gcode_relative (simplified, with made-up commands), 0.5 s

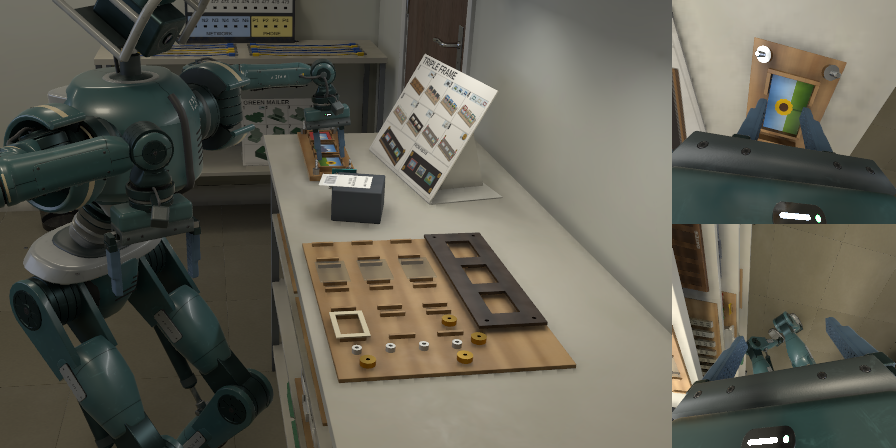R 320 -273 939, 0 0 -100, -44 -90 0, 110. L 84 632 849, 13 1 -99, -78 -62 -11, 47. Base. Camera 1120 -1107 1513, -46 80 -39, 86 51 3

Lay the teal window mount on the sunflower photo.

T2 G91 G1 X2.3 Y-2.8 Z25.7 A-3.0 B-1.2 C-1.0 S72.0
